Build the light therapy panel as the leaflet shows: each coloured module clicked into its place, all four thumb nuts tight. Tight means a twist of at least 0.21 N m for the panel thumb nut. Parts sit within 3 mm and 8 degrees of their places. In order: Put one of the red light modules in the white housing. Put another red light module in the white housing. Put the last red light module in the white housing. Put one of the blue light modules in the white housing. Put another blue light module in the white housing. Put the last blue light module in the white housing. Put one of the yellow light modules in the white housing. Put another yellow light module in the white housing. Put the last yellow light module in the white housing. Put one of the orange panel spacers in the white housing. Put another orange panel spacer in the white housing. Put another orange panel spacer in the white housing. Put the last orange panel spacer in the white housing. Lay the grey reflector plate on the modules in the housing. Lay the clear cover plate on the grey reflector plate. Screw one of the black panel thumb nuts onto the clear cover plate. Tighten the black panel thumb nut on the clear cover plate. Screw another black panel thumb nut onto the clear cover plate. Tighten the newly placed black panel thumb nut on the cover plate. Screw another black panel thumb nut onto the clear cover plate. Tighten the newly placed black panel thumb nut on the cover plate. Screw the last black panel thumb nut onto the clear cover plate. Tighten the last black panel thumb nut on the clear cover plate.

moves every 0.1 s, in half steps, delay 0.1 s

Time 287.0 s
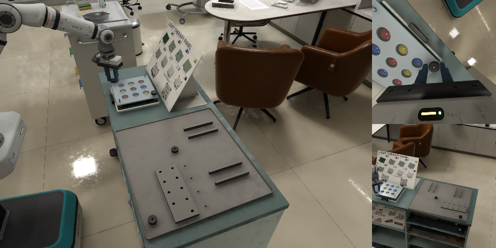C542 R407681533499600498404500529036e344584478

hold
R500486498
R502462496500496500500
R510452481502486500500
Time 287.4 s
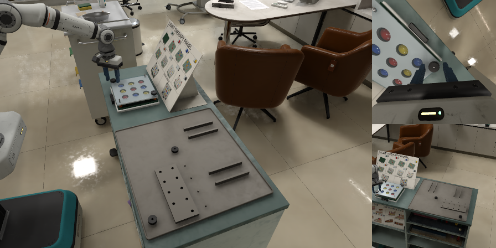C542 R407680533499600498404500529045e344584478

R523460457500470500500
R536476433500454500500
R547494418500442500500
R550506412500438500500
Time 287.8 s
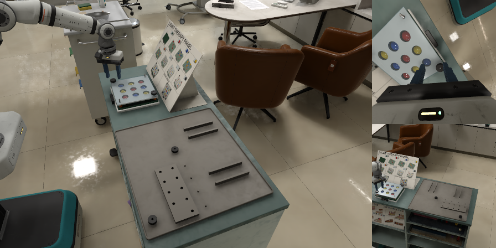C542 R411672523500600499400500508045e344581472

R550510412500436500500
R548510410500436500500
R549508406500436500500
R553508405500436498500
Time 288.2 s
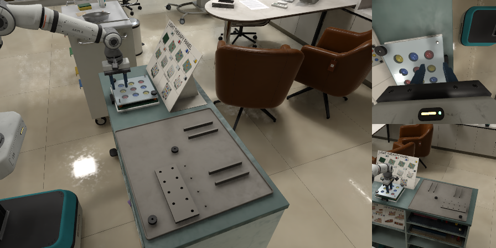C542 R422673502500600499408500461045e348581464

R555508405498436498500
R555508407498434500500
R551504407500434500500
R547502408500436500500
